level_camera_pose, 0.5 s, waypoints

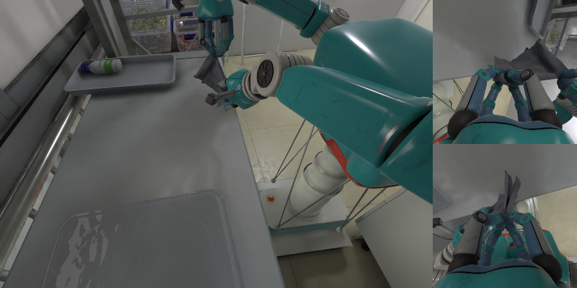R -2 237 492, 3 98 -19, 87 6 49, 3, tips 0 -9 121, 7 0 120, 0 7 120, -4 0 119. L 24 315 429, -37 65 66, -83 -56 9, 3, tips 0 9 123, 10 0 123, 0 -7 123, -8 0 123. Camera 1328, -1 77 64, 100 2 0
R500559373503598481587506549003t500500500i500500500m500500500r500500500 L506579357463565566417444509003t500500500i500500500m500500500r500500500

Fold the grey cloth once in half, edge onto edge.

R502561370502598483599501517000t500510494i484500490m500485491r512500493 L507576351474578557416453526000t500492496i489500494m500512493r512500493
